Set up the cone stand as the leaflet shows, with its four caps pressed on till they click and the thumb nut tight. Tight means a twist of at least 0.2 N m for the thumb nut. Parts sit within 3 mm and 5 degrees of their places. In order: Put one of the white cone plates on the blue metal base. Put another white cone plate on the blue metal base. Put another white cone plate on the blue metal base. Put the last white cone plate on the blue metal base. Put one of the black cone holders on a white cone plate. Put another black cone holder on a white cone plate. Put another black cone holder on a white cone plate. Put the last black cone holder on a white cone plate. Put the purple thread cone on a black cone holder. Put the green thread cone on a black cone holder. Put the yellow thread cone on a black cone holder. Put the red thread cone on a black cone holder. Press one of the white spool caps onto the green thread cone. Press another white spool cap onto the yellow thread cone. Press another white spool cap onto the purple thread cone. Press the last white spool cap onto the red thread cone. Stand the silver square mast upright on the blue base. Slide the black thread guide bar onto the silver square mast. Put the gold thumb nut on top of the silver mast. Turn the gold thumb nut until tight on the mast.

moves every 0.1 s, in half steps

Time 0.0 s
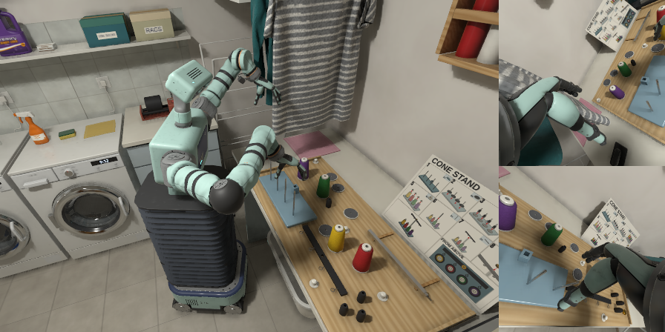C537 R529665448499600499600501492080t513490603i518589604m503589605e479621379 L516624522499600499401499512080t513510603i518411604m503411605e482595595

R497498500 L497498500
L489496495
L478496486
L461496475
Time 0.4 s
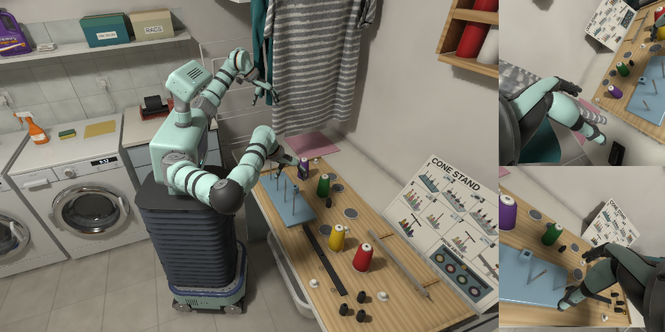C537 R529665448499600499600501492080t513490603i518589604m503589605e479621379 L513624520499600499401499512080t513510603i518411604m503411605e481594594

L450498464
L444498458
R498496499 L444496458
L451496465
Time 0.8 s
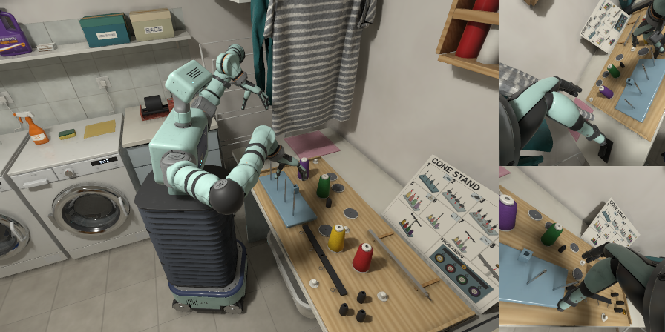C537 R529665448499600499600501492080t513490603i518589604m503589605e479621379 L502624511499600499401499512080t513510603i518411604m503411605e480587587

L461498475
L476498485
hold
hold
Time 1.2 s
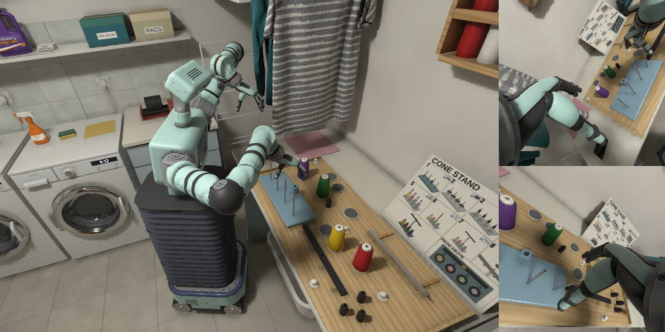C537 R529665448499600499600501492080t513490603i518589604m503589605e479621379 L498624508499600499401499512080t513510603i518411604m503411605e479583583

hold
hold
L496496502
L494494501
hold
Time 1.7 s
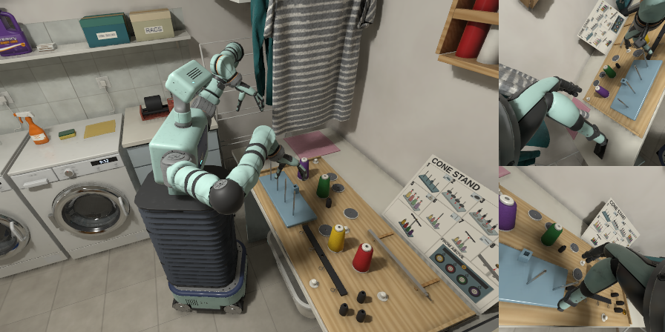C537 R529665448499600499600501492080t513490603i518589604m503589605e479621379 L497623508499600499401499512080t513510603i518411604m503411605e479583584

hold
hold
B500497503
B499491512
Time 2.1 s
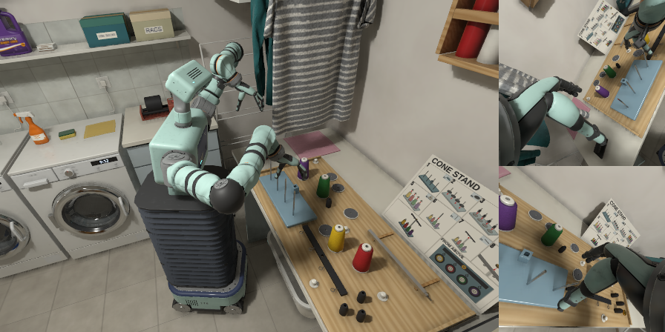C537 R530665448499600499600501493080t513490603i518589604m503589605e480621378 L497623508499600499401499511080t513510603i518411604m503411605e479583583

B498482524
L495496494 B498472536
B498464547
B498457555
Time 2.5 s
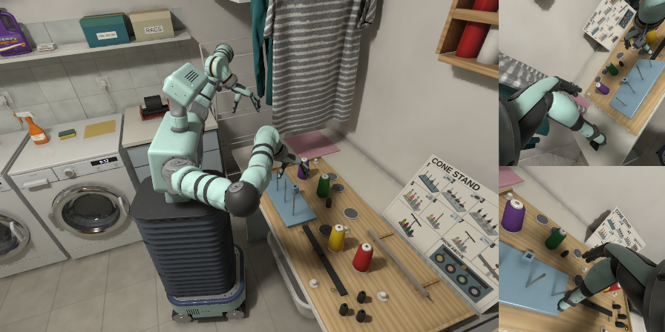C537 R532665449499600499600501506080t513490603i518589604m503589605e490621374 L493623504499600499400499499080t513510603i518411604m503411605e467583578

B498451563
B498446569
B497443573
B497442575
